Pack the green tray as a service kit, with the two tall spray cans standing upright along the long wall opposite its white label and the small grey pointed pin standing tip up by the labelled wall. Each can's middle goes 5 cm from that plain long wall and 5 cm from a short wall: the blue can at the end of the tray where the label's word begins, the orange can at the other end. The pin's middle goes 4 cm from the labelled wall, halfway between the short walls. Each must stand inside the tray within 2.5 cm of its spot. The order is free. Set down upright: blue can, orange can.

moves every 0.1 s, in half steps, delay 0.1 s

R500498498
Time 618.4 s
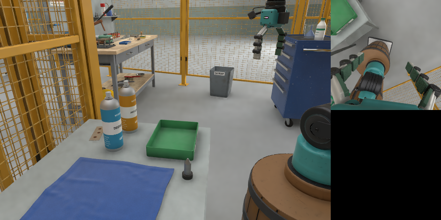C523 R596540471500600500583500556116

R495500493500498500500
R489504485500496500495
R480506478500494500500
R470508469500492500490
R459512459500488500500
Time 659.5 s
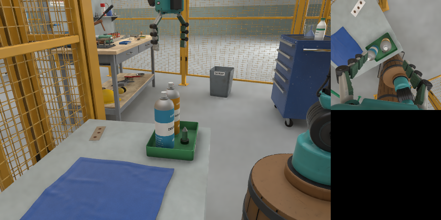C523 R506527459500600500583500556100

hold
hold
hold
hold
hold
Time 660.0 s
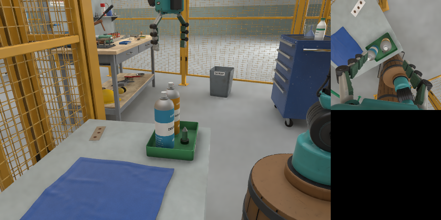C523 R506527459500600500583500556101

hold
hold
hold
hold
hold
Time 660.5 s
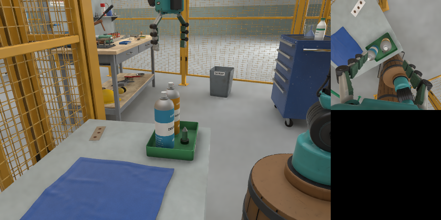C523 R506527459500600500583500556101

done
